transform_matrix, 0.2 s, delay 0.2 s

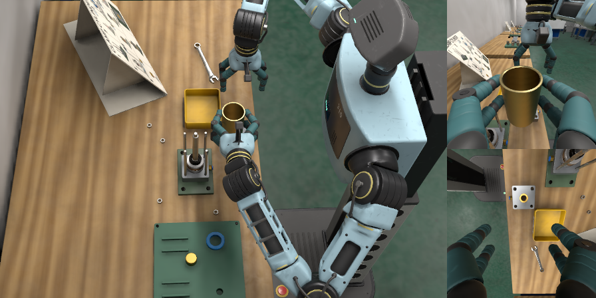R 325 -187 206, 0 0 -100, 100 0 0, 89, tips 19 -53 131, 19 52 131, -19 53 131, -19 -52 131. L 363 -29 254, 0 -97 -24, -100 0 0, 50, tips 19 33 131, 19 -34 131, -19 -34 131, -19 33 131. Base. Camera 497 816 1447, -7 -54 -84, -100 6 5
right matrix: -0.003 1.000 0.000 0.325 1.000 0.003 0.001 -0.187 0.001 0.001 -1.000 0.206; gripper: 0.089; thumb: 0.019 -0.053 0.131; index: 0.019 0.052 0.131; middle: -0.019 0.053 0.131; ring: -0.019 -0.052 0.131
left matrix: -0.002 -1.000 0.004 0.363 -0.240 -0.004 -0.971 -0.029 0.971 -0.003 -0.240 0.254; gripper: 0.050; thumb: 0.019 0.033 0.131; index: 0.019 -0.034 0.131; middle: -0.019 -0.034 0.131; ring: -0.019 0.033 0.131
base: 0.000 0.000 0.000

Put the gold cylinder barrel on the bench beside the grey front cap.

right matrix: -0.003 1.000 0.000 0.325 1.000 0.003 0.000 -0.187 0.000 0.000 -1.000 0.206; middle: -0.019 0.052 0.131
left matrix: -0.001 -1.000 -0.003 0.338 -0.239 0.003 -0.971 -0.032 0.971 0.000 -0.239 0.146; gripper: 0.036; thumb: 0.019 0.015 0.127; index: 0.019 -0.008 0.125; middle: -0.019 -0.009 0.126; ring: -0.019 0.008 0.124
